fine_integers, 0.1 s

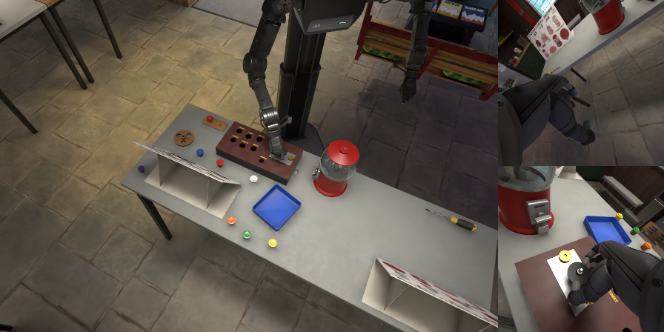R 454 -260 887, -13 30 -94, 97 -15 -18, 22, tips 14 15 91, 14 62 92, 5 37 58, -9 34 52, -18 34 47. L 308 375 953, 0 0 -100, -94 35 0, 33, tips 13 -8 92, 13 -70 93, 5 -37 62, -8 -34 55, -18 -33 50. Base. Camera 1244 -587 2090, -53 11 -84, 21 98 0
45415,-26030,88689,-21609,-18079,-1381,2187,1405,1525,9082,1395,6244,9169,514,3701,5793,-861,3380,5203,-1838,3384,4704,30761,37453,95251,17919,-25744,-19,3293,1264,-814,9197,1251,-7038,9256,473,-3695,6215,-819,-3377,5524,-1814,-3287,5022,0,0,0

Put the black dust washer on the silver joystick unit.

45483,-26065,88048,-21607,-18072,-1381,1955,1405,1650,9032,1405,6014,9093,513,3701,5783,-867,3386,5198,-1808,3394,4706,30749,37445,95259,17919,-25742,-29,3308,1239,-848,9183,1253,-6958,9221,471,-3696,6173,-820,-3377,5477,-1798,-3288,5033,1,-11,1
